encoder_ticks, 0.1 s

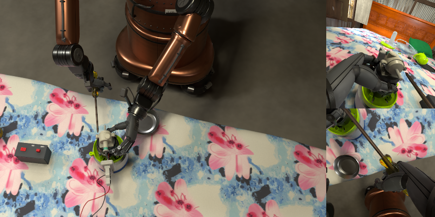R joints 4 75 2 52 -4 59 68, 584 -63 145, -31 78 -54, 21 -50 -84, 0, tips 15 42 99, 19 33 54, 6 32 54, -8 30 52. L joints 6 101 22 34 -26 -22 53, 773 -5 137, 56 -75 -35, -81 -59 -1, 55, tips 12 -4 106, 18 -72 106, 4 -72 105, -10 -76 102. Torso joints 7. Camera 1172 264 1273, -44 -11 -89, -25 97 1
2089,2904,2073,2645,2004,2721,2827,0,15,42,99,19,33,54,6,32,54,-8,30,52,2121,3198,2298,2439,1757,1795,2653,55,12,-4,106,18,-72,106,4,-72,105,-10,-76,102,7

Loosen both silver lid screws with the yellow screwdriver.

2158,2959,2151,2543,2071,2831,2751,0,15,44,98,17,35,47,5,33,47,-9,32,48,2122,3198,2299,2440,1754,1794,2654,40,13,-44,98,17,-45,101,3,-59,102,-10,-70,102,7
